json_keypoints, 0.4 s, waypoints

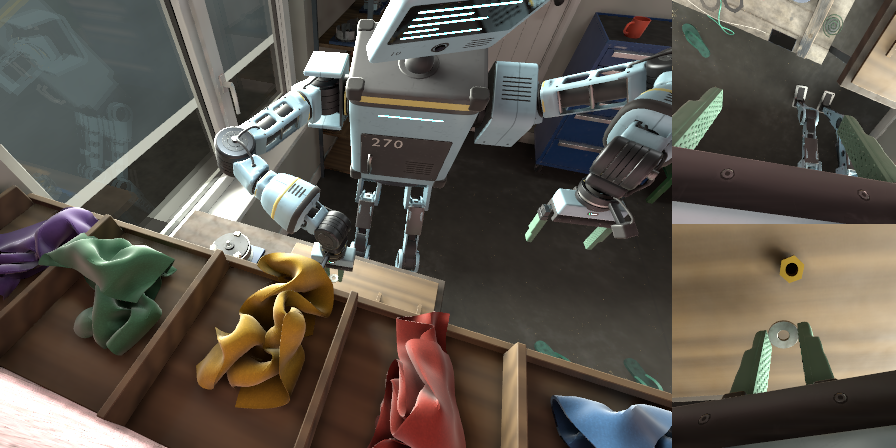R 456 -153 868, 1 0 -100, -2 -100 0, 27. L 432 341 1122, 0 0 -100, 0 -100 0, 110. Base. Camera 940 -54 1685, -63 -12 -76, -18 98 -1
{"right": {"points": [454.9, -152.8, 988.2, 456.0, -129.4, 868.2, 455.1, -176.1, 868.2]}, "left": {"points": [432.3, 340.9, 1242.0, 432.4, 275.8, 1122.1, 432.3, 405.8, 1121.9]}, "base": [0.0, 0.0, 0.000]}

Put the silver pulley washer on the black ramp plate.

{"right": {"points": [444.0, -304.7, 1031.3, 444.6, -283.5, 911.3, 443.8, -325.6, 911.2]}, "left": {"points": [432.5, 340.2, 1241.6, 432.5, 275.2, 1121.6, 432.5, 405.2, 1121.6]}, "base": [-0.1, 0.1, 0.000]}
